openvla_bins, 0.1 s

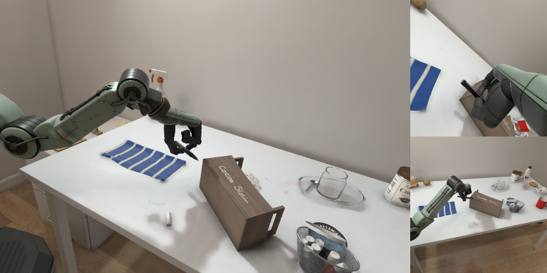R -57 50 719, 15 94 32, 78 -31 54, 1, tips 22 41 128, 25 68 130, 8 54 76, -13 51 68. Camera 510, 12 -89 -44

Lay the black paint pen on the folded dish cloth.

113 126 139 129 122 125 0 128 128 128 128 128 128 128 128 128 128 128 128
